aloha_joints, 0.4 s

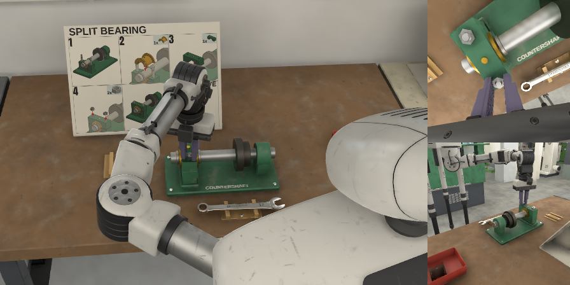R joints -47 97 88 90 -97 -92 -9, 793 12 998, 0 0 -100, -58 -82 0, 16. Torso joints 684. Camera -79 343 1908, 67 -30 -68, -39 -92 3
[-0.815, 1.685, 1.540, 1.578, -1.686, -1.606, -0.152, 0.15, 0.684]

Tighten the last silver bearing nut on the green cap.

[-0.814, 1.649, 1.515, 1.578, -1.654, -1.627, 0.760, 0.00, 0.688]
